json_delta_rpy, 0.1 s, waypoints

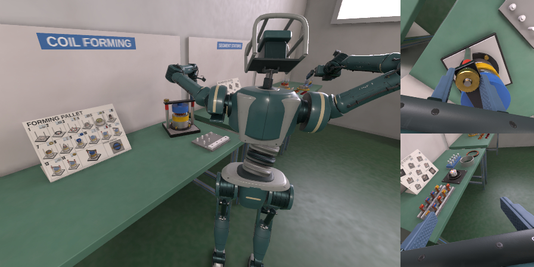R 403 -321 444, 89 0 -47, 1 -100 0, 110. L 492 460 244, 2 -1 -100, -100 1 -2, 43. Base. Camera -817 103 599, 88 20 -43, 23 -97 2

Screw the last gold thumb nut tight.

{"right": {"position": {"x": 0.1, "y": -0.3, "z": -0.4}, "rotation": {"roll": -0.8, "pitch": 0.4, "yaw": 0.2}}, "left": {"position": {"x": -0.4, "y": 0.7, "z": 0.2}, "rotation": {"roll": -0.1, "pitch": 0.6, "yaw": 39.3}}, "base": {"forward": -0.1, "left": 0.2, "turn_left": 0.0}}
